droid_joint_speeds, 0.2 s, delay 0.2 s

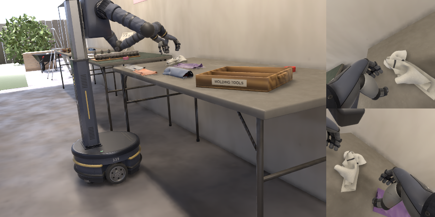R joints 47 48 -63 114 25 -69 64, 552 -170 918, 12 7 -99, 99 2 12, 54, tips 15 12 124, 21 81 125, 4 82 125, -13 82 122, -27 84 110. L joints 33 7 -43 95 -5 -90 57, 581 42 892, 8 -4 -100, -96 -26 -6, 44, tips 15 -19 124, 21 -77 125, 4 -78 125, -13 -76 122, -28 -78 110. Torso joints 736. Base. Camera -506 -2322 1086, 39 89 -25, 90 -42 -8

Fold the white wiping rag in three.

[-0.07, 0.24, 0.06, 0.11, 0.12, 0.12, -0.05, 0.45, 0.000, 0.000, 0.000, 0.000, 0.000, 0.000, 0.002, -0.005, 0.000, 0.000, 0.000, 0.000, 0.000, 0.000, 0.000, 0.05, -0.19, -0.05, -0.41, -0.11, 0.05, 0.28, 0.62, -0.001, -0.026, -0.005, 0.000, 0.009, -0.002, 0.000, 0.005, -0.003, 0.000, 0.000, 0.000, 0.000, 0.000, 0.000, -0.002, 0.000, 0.000, 0.00]
